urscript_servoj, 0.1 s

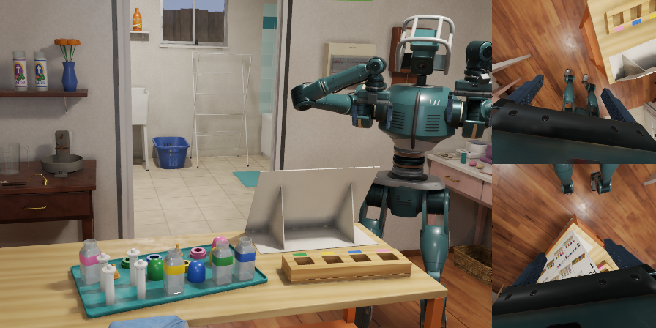R joints 98 39 -61 120 -65 115 -91, 322 -144 378, 0 0 -100, 0 100 0, 110. L joints 114 30 -81 74 -74 115 -131, 494 176 447, 0 0 -100, 0 -100 0, 110. Torso joints 480. Base. Camera 2229 95 689, -91 -34 -25, -36 93 3
servoj([1.7188, 0.6822, -1.0649, 2.1010, -1.1333, 2.0105, -1.5931]) # right
rq_move(0) # right
servoj([1.9968, 0.5214, -1.4210, 1.2839, -1.2932, 2.0108, -2.2865]) # left
rq_move(0) # left
set_torso([0.480])
set_base([0.000, 0.000, 0.0000])

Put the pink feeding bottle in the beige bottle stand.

servoj([1.7178, 0.6841, -1.0642, 2.1011, -1.1341, 2.0102, -1.5950]) # right
servoj([1.9970, 0.5189, -1.4217, 1.2811, -1.2937, 2.0116, -2.2871]) # left
set_base([-0.010, -0.036, 0.0620])
